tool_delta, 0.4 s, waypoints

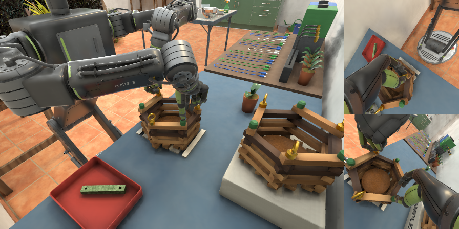R 34 334 438, -1 100 -1, 40 1 92, 34, tips 15 23 124, 24 71 126, 7 72 126, -10 40 66, -21 39 60. L -63 333 585, 27 94 19, 77 -33 54, 1, tips 13 -39 124, 24 -54 126, 6 -58 124, -10 -43 56, -22 -42 51. Base. Camera 482, -2 62 78, 100 3 0

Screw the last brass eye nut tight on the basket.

R500500508499500500499t498501499i500500500m500500500r500500500l500500500 L501501500499500500531t501520500i502479499m500482501r500502503l500500503 B500500500
